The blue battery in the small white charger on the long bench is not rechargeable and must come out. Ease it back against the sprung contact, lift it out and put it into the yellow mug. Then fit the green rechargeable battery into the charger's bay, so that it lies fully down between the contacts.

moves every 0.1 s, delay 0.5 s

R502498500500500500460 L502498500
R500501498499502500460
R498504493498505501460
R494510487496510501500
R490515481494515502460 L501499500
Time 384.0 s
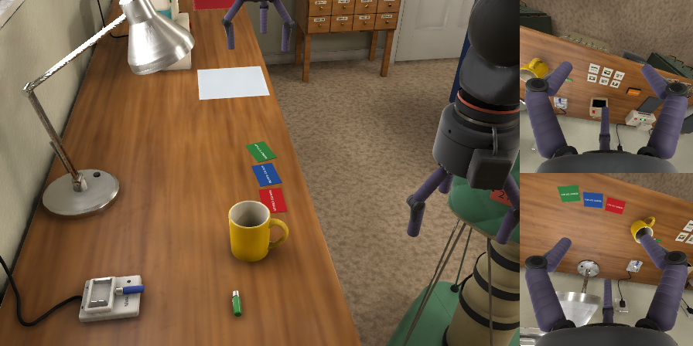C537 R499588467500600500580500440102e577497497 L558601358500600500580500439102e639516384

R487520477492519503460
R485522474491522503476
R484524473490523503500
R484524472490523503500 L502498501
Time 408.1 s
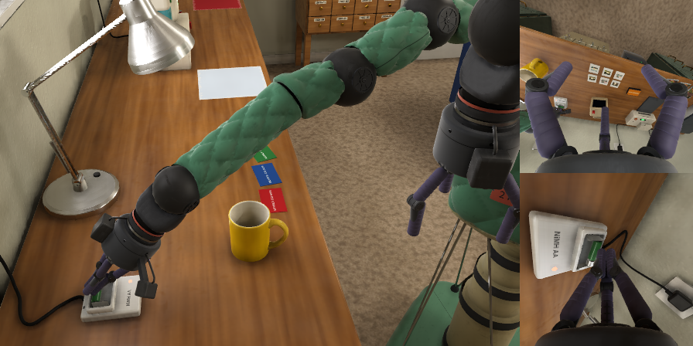C537 R427664385435573481474454415002e538592441 L558601358500600500580500439102e639516384

R505477501500500500540
R513466499500500500540
R523462498500500500540
R533462496500499500540
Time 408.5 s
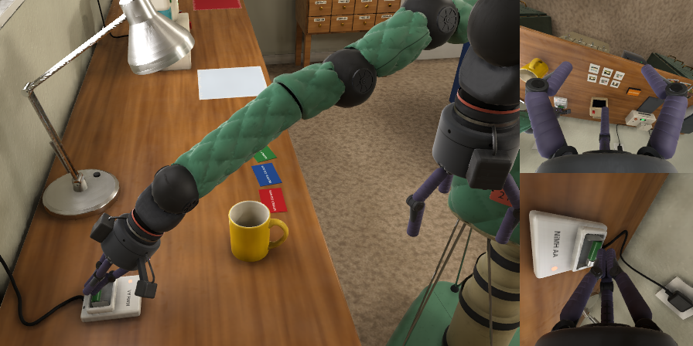C537 R427664385435573481474455415002e538592441 L558601358500600500580500439102e639516384

R542463495500500500540
R548464493500500499540
R550465492500500499531
R547468494
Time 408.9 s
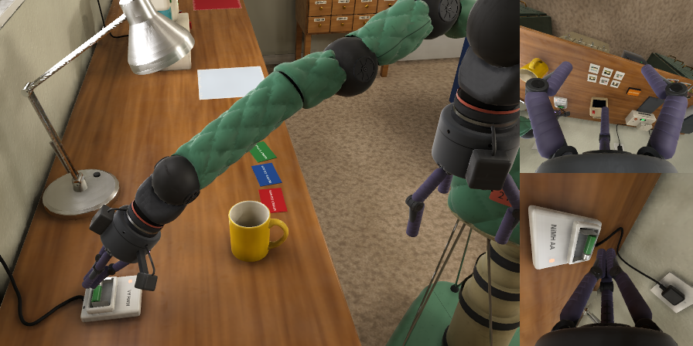C537 R429657385435573481474455415006e539583442 L558601358500600500580500439102e639516384

R538475495
R528482496
R517488498
hold
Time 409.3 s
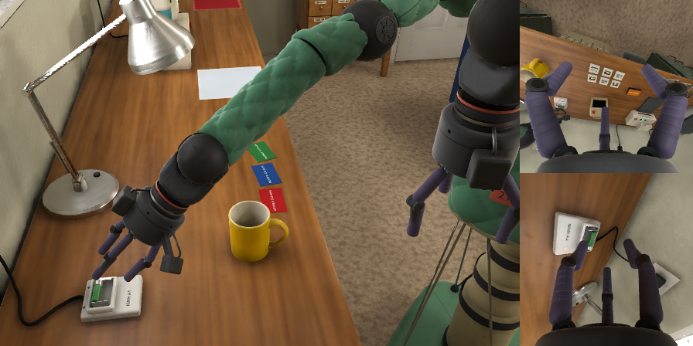C537 R442646383435573480475454415070e547569445 L558601358501600500580500439102e639516384

hold
hold
hold
hold
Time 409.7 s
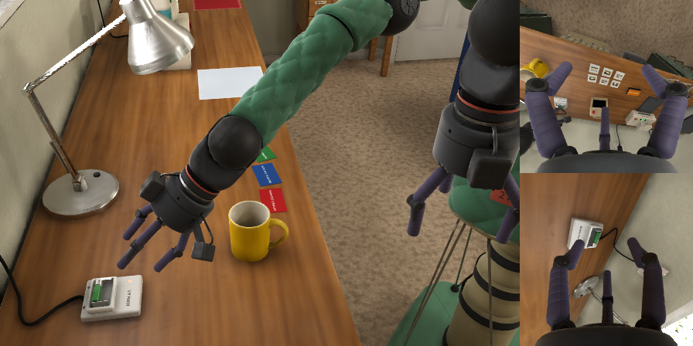C537 R452640382435573480475454415070e553562448 L558601358500600500580500439102e639516384

hold
R501498500
hold
R500499499
hold
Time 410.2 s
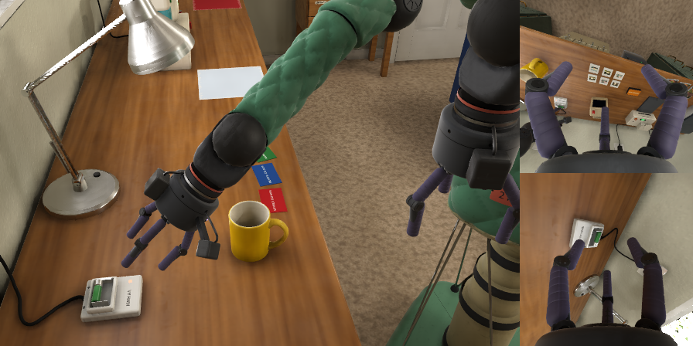C537 R453639381435574480474455415070e553561448 L558601358500600500580500439102e639516384

R501498500
hold
hold
hold
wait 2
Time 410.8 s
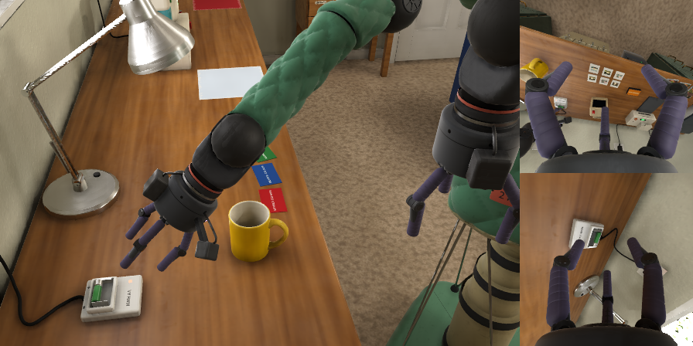C537 R452640381435574480474455415070e553561447 L558601358500600500580500439102e639516384

hold
hold
hold
hold
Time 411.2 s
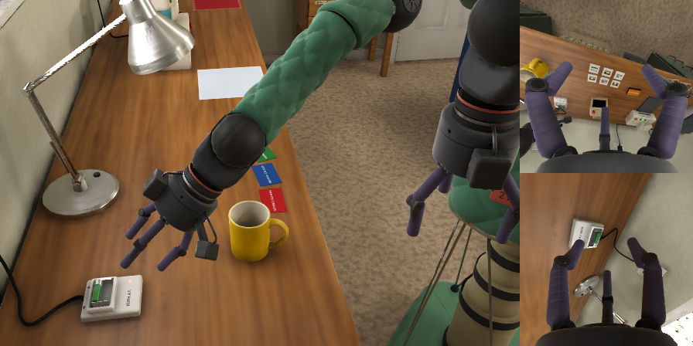C537 R452639381435574480474455415070e553561447 L558601358500600500580500439102e639516384

hold
hold
hold
hold
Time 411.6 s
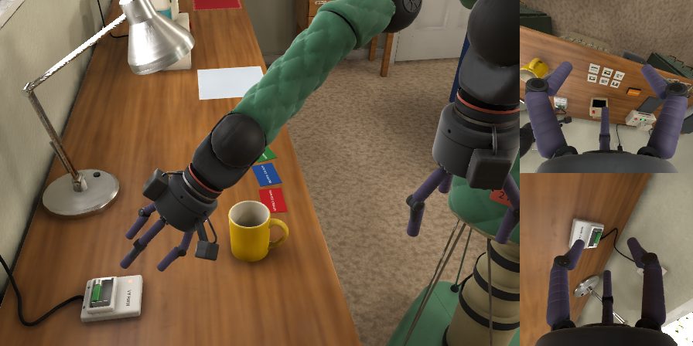C537 R452639381435574480474455415070e553561447 L558601358500600500580500439102e639516384

done
